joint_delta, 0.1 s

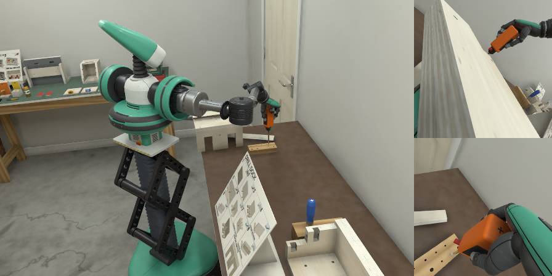R joints 82 88 -86 115 -121 59 -123, 467 -401 208, 1 5 -100, 94 -34 0, 36, tips 16 22 124, 24 73 125, 6 73 125, -10 43 56, -22 42 51. L joints 34 10 -51 58 127 -64 -18, 391 -126 105, -71 -70 -4, -70 71 -2, 13, tips 13 -30 124, 22 -58 125, 4 -58 124, -13 -57 121, -28 -56 109. Torso joints 355. Base. Camera -924 -1190 971, 66 58 -48, 63 -78 -8

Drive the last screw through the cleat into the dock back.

R502501502502501503500485t501533488i499484496m500480492r500500500l501499501 L501505496510495507509487t502464484i498516493m501510495r501505498l501503499 B500500500
